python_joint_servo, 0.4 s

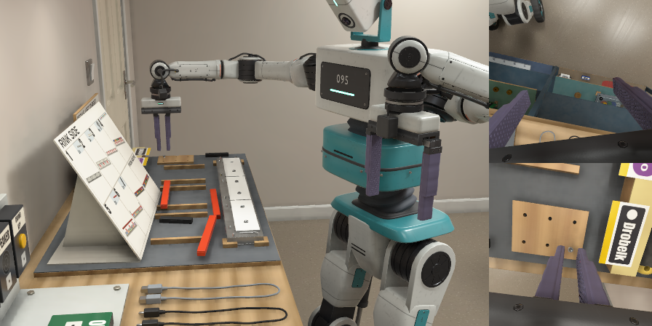R joints 73 78 -70 65 -95 92 -82, 416 -631 57, 0 0 -100, 93 -36 0, 19. L joints 123 89 -99 123 -76 109 -144, 309 400 180, 0 0 -100, 0 100 0, 128. Torso joints 400. Base. Camera 972 1128 531, -42 -86 -28, -90 44 -1
right.servo_j([1.275, 1.366, -1.217, 1.138, -1.651, 1.607, -1.438])
right.gripper.move(0.019)
left.servo_j([2.139, 1.558, -1.724, 2.151, -1.327, 1.911, -2.506])
left.gripper.move(0.128)
torso.move(0.400)
base.move(0.000, 0.000, 0.000)

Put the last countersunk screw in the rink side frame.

right.servo_j([1.224, 1.367, -1.231, 1.137, -1.629, 1.537, -1.439])
